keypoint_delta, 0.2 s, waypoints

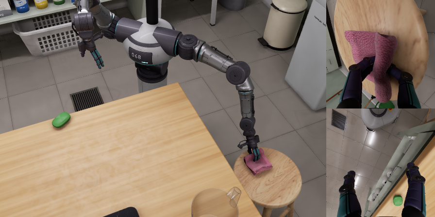R -272 885 1015, 0 100 0, 79 0 -62, 83, tips 0 -50 96, 8 49 97, -8 49 97. L 401 1316 853, 24 82 -51, -34 57 75, 7, tips 0 9 95, 8 -10 96, -8 -10 97. Camera 1784, 0 75 66, 100 0 0

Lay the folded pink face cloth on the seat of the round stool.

L503493493491509519490519523t500502499i500500499m500499499
